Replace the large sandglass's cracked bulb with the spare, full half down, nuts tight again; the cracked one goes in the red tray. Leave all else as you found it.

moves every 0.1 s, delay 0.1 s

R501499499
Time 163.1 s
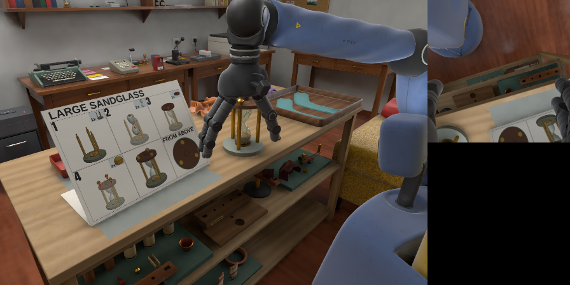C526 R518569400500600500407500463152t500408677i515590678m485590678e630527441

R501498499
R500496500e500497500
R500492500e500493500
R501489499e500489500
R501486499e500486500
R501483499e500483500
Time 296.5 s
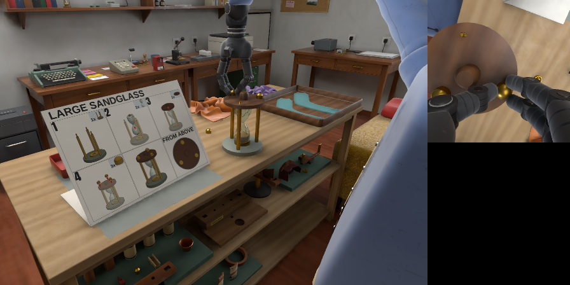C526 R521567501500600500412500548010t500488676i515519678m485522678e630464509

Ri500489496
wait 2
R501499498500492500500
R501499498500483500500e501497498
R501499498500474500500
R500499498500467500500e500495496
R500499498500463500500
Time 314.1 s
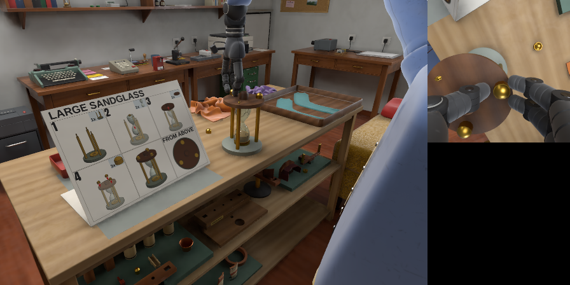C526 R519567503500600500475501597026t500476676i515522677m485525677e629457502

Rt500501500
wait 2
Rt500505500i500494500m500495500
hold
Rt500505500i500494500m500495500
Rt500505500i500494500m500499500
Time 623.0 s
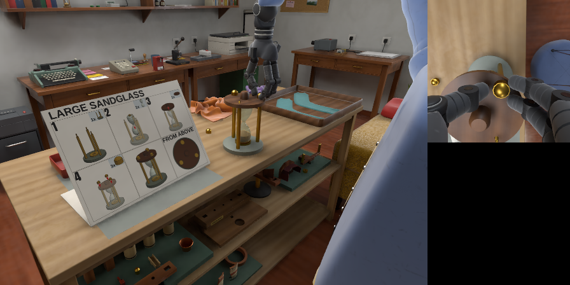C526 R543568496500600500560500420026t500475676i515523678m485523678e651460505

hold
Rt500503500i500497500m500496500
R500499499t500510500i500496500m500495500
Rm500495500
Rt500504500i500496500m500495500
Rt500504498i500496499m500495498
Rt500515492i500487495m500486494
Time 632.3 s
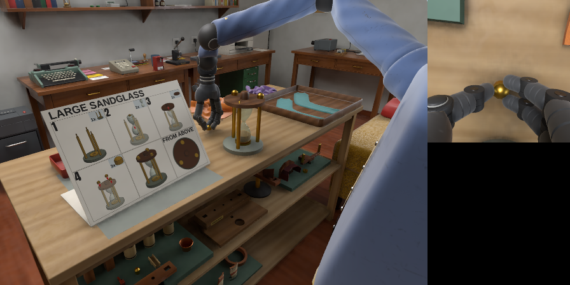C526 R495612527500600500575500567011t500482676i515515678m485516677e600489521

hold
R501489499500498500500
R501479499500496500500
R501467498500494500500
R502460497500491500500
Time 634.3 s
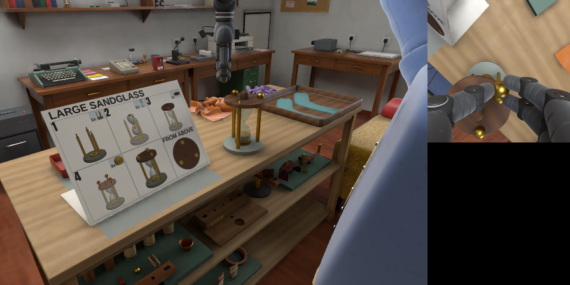C526 R512556502500600500497500600011t500482676i515515678m485516677e623454499

R520502461499478500500
R518506465499481499500
R515509471499486499500e509500500
R510512479499490499500
R507514486499493500500
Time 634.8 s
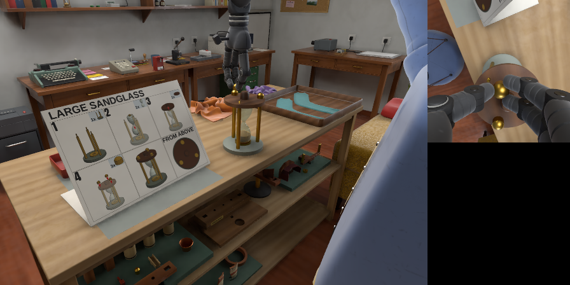C526 R521558484500600501461499592011t500482676i515515678m485516677e631451497

R504513492
R502510496499499500500
hold
R500500498
hold
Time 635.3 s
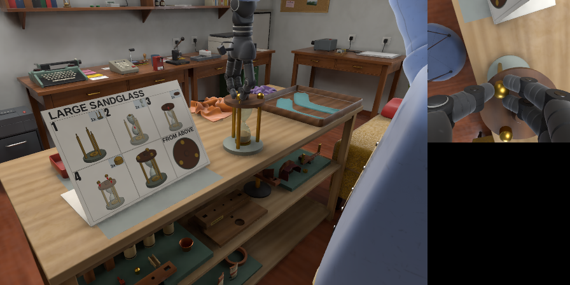C526 R523564480500600500455500589011t500482676i515515678m485516677e631453499

hold
R500500499
R500502500
R500503499
R500503499
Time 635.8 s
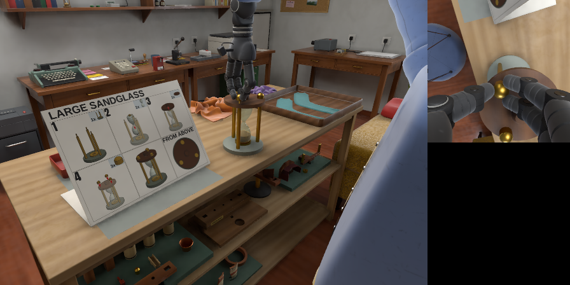C526 R524565480500600500455501589011t500482676i515515678m485516677e631454499

R500503498
R500503498
R500502499
R500501499
hold
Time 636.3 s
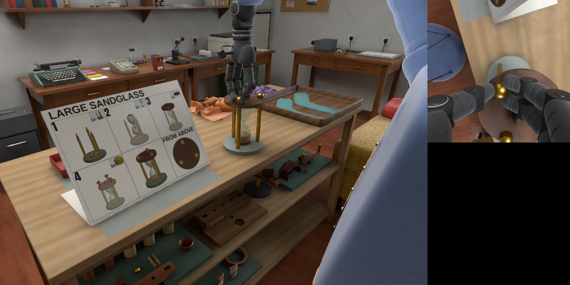C526 R524567480500600500455500589011t500483676i515515678m485516677e630455500

hold
R501500499500504500500t500515494i500488496m500489496
R500500499500508500500t500516493i500487495m500488495
R500500498500513500500
R500499498500518500500e499502502
R500499499500522500500
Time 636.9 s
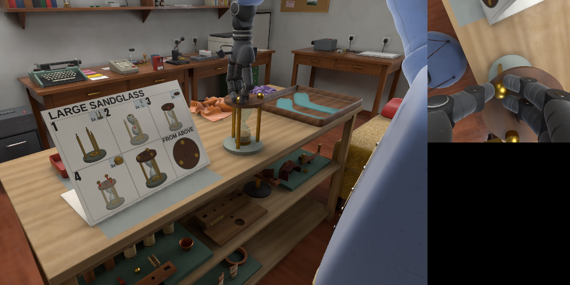C526 R523567480500600499469501595010t500483676i515515678m485516677e630455501

R500499499501526500500
R500499499501531500500
R500499499500535500500e498506506
R500499499500537500500
R500500499500537500500
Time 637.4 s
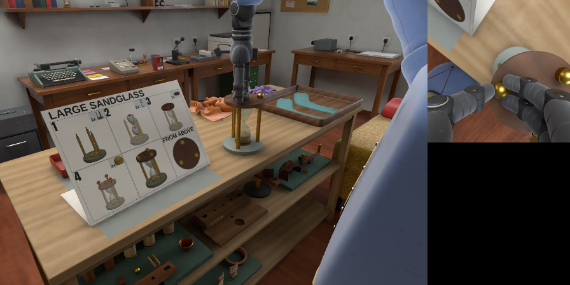C526 R523567480500600500523500597010t500483676i515515678m485516677e630457503

R500500499500537500500e498508506
R500500499500537500500
R500500499500537500500t500516493i500487495m500488496
R500500500500537499500e498506506
R500500499500537499500
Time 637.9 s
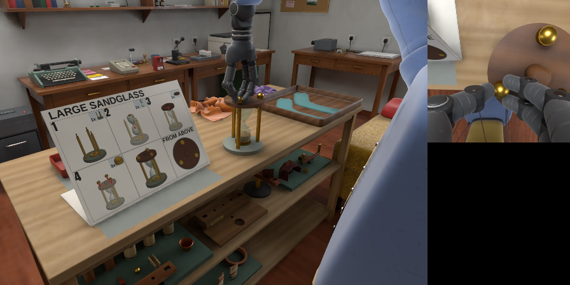C526 R523567481499600499580501560010t500483676i515515678m485516677e629461506

R500500499500537500500
R500500499500538500500e499505504
R500500499500538500500e500492493
R500500499501537499500
R500500499501537499500e499501500
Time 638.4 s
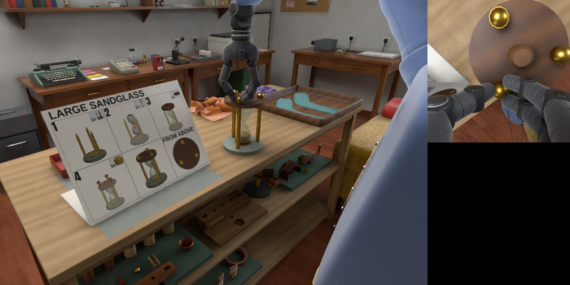C526 R523567481499600500600500495010t500483676i515515678m485516677e629461506

R500500499500537500500
R501500499500537500500e501507506
R501500499500537500500t500515494i500488495m500489496
R500500499500537500500e501498499
R500500499500537500500e502492493
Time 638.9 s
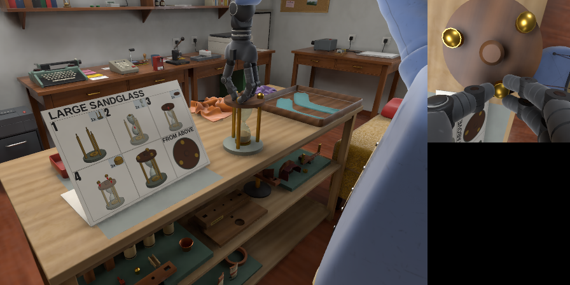C526 R523567482500600500573500432010t500483676i515515678m485516677e629462508

R501500499500537500500
R501500499500537500500e501505504
R501500499500537500500
R500500499500537500500
R501500499500537500500e499506506
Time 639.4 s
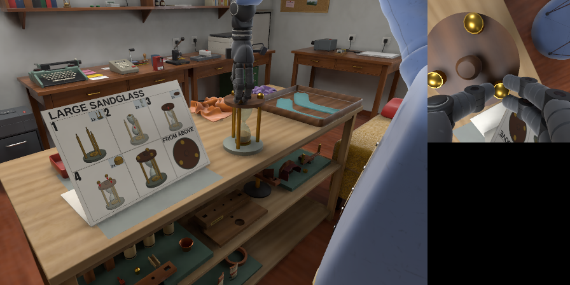C526 R524567482499600500513500401010t500483676i515515678m485516678e630461507

R501499499500537500500e501496497
R501499498500537500500t500514494e502492492
R501500498500537500500
R500500499500537500500e500504504
R500500499500537500500
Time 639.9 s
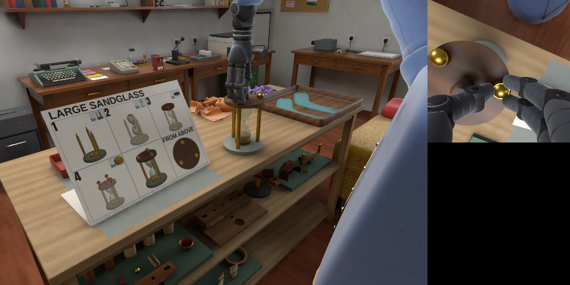C526 R524567481500600500447500415010t500483676i515515678m485516678e630461506

R500500498500537500500
R500500499500537500500e501507506
R500500499500537500500e502497497
R500500498500537500500e503492493
R500499498500537500500
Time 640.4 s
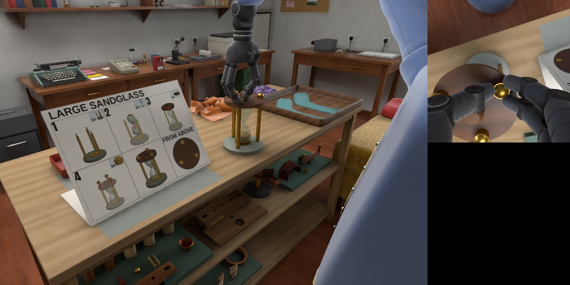C526 R524567481500600500405500468010t500483676i515515678m485516678e630462507

R500500499500537500500e501504504
R500500499500537500500
R500500498500537500500e500506506
R500500498500536500500
R500500498501530500500
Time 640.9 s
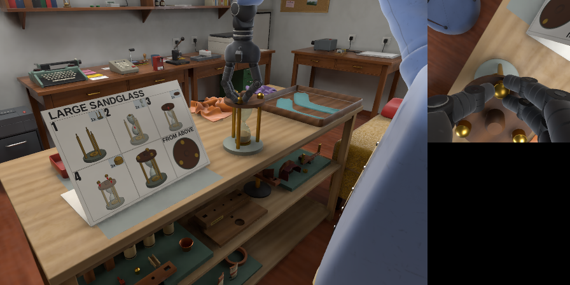C526 R524567480500600500407501535010t500483676i515515678m485516678e630462507

R500499499500522500500
R501499499500512500500
hold
hold
Rt500510496i500490496m500491496
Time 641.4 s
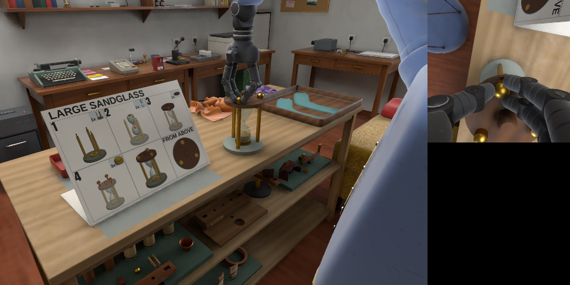C526 R524567480500600500420500560011t500483676i515516678m485517678e629464509

Rt500504499i500497499m500497499
Rt500499500i500501500m500501500
Rt500498500i500502500m500502500
Rt500497500i500503500m500503500
R500500499t500496500i500504500m500504500
Rt500495500i500505500m500505500
Ri500505500m500503500
Ri500503500
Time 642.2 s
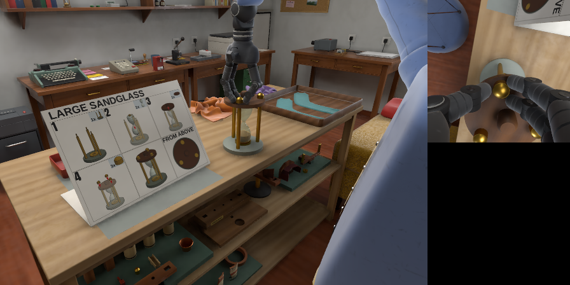C526 R524568480500600500420501560022t500477676i515522678m485522678e629464509

Ri500501500
hold
R500498499
R500497499e503499498
R500495499
R500492498500498500500
R500491499500489500500
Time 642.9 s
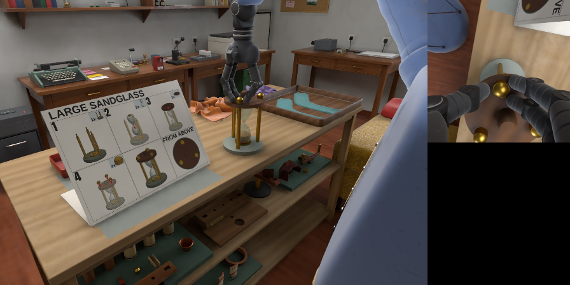C526 R524567481501600500420501559025t500476676i515523678m485523678e630463508

R500492499500478500500
R500495500500466500500e503494496
R500497500501458500500
R501498500501454500500e503494495
R500499499500452500500
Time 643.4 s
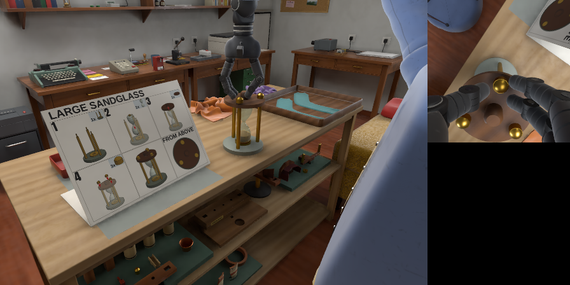C526 R524564481500600500401500516025t500476676i515523678m485523678e631460506

R499499499500452500500e502494495
R499499500500453500500
R499499500500453500500e502494494
R499499500500451500500
R499498500500451500500e501493493
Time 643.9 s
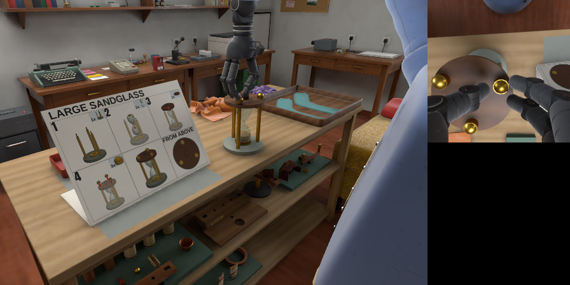C526 R524564481500600500425500434025t500476676i515523678m485523678e631456502

R499499499500451500500
R499499499501450500500e500493492
R498499498500450501500e501492491
R499498498500451500500
R499498498500451500500
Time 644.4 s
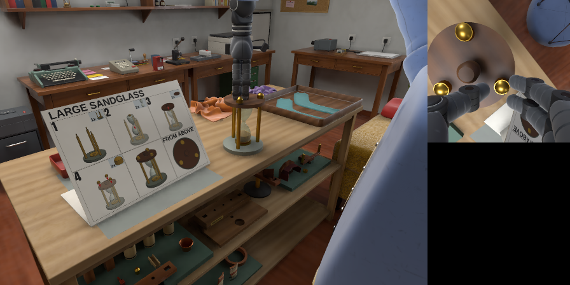C526 R523564482500600500508500400025t500476676i515523678m485523678e631452497

R498499498500451501500e500493492
R498499498500450501500
R499498497501451500500
R500498497501451500500e499492490
R500498497500451500500
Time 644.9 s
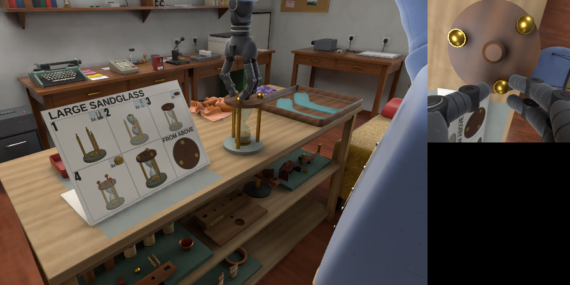C526 R523564482500600500584500446025t500476676i515523678m485523678e631447492

R500499496500450500500e501492490
R500500497500450500500
R500499497500451500500e501492489
R500498497500451501500
R501498497500451500500e501491489
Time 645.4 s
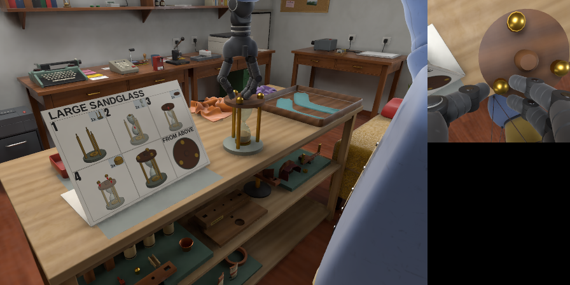C526 R523564481500600500594500534025t500476676i515523678m485523678e630442486

R501498497500451500500
R501499497500450500500e500491488
R502499498500451500500
R502498499500451500500e501492487
R501499499500450500500
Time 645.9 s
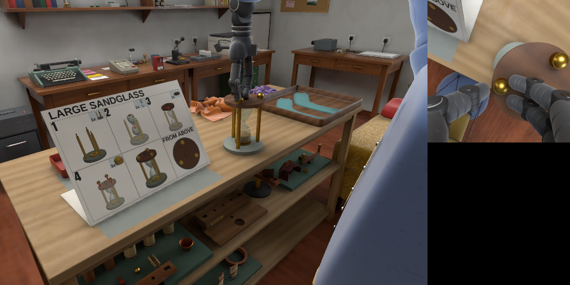C526 R523564480500600500530500595025t500476676i515523678m485523678e630437479

R501499499500454500500
R501499498500463500500e503505509
R501500499500475500500e504514523
R501503500500488500500e502515523
R500504499e499511517
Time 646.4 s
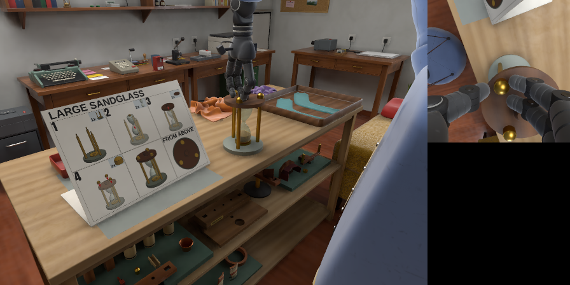C526 R524564480500600500458500591025t500476676i515523678m485523678e631437479

R500505497e498510515
R500504497e499510515
R501503498e499511515
R500501499
R500500499
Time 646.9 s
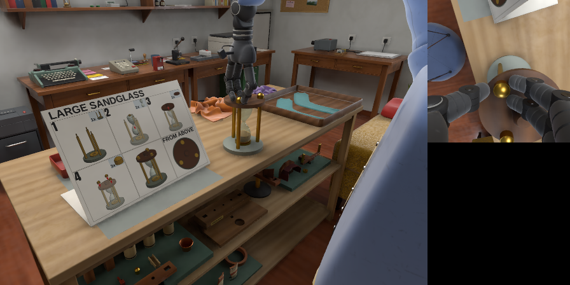C526 R524567480500600500455500589025t500476676i515523678m485523678e631443487

hold
hold
hold
Rt500504500i500495500m500496500
hold
Rt500504500i500495500m500496500
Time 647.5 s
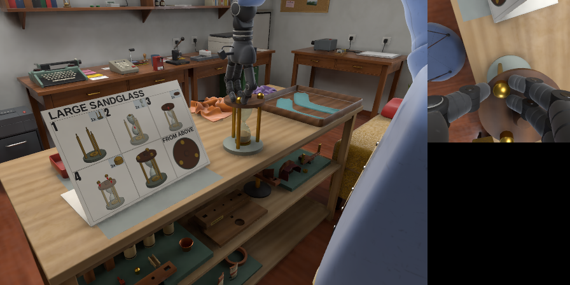C526 R524567480500600500455500589021t500478676i515521678m485521678e631443487

Rt500504500i500498500m500495500
Rt500504500i500500499m500501500
Rt500502499i500497499m500498499
Rt500513494i500487495m500489495
Rt500523489i500478492m500480492
Rt500527485i500475489m500477490
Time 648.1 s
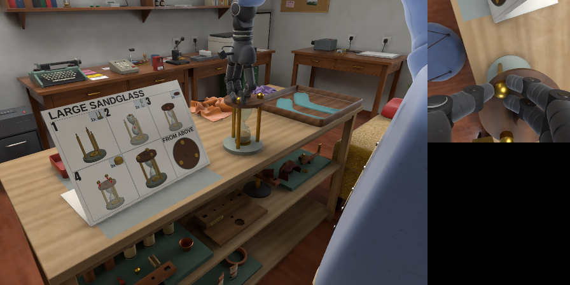C526 R524568480500600500455500589012t500483675i515518678m485517677e631443487

Rt500526486i500477490m500480492
Rt500526487
Rt500524488
Ri500477490
R500500499500501500500t500521489e500505507
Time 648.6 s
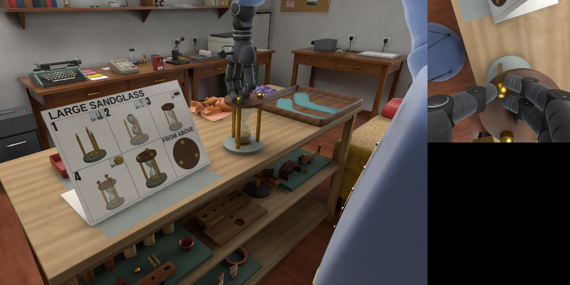C526 R524567480500600500455500589008t500486674i515517677m485516677e631443487

R499500499500505500500e500509511
R499500499500510500500t500520491i500479491m500481492e500513516
R499500498501514500500e499517521
R499500498501519500500t500519491i500480491m500482492e499522526
R499501498500523500500t500515493i500483493m500486494
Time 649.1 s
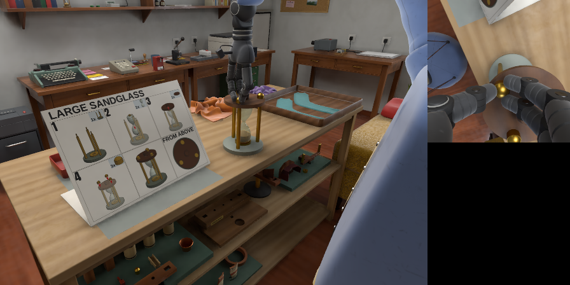C526 R524567480500600500471500596007t500486674i515516677m485515677e631448493

R499501498500527500500t500512495i500486494m500489495
R498501498500533500500t500508497i500489496m500492497
R498501499500536500500t500505499i500492497m500495498
R499501499500537500500t500502500i500494498m500496499
R498501499501538500500t500502500i500495498m500497499
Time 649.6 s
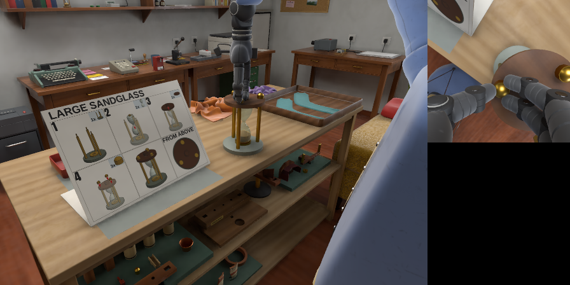C526 R523567480500600499527501596009t500485675i515516678m485515677e630454500

R498501499501538500500t500500501i500497499m500499500e497507508
R498501499500538500500
R498501499500538500500t500501500
R499501499500537500500m500496499e498507506
R499501499500537500500t500503499
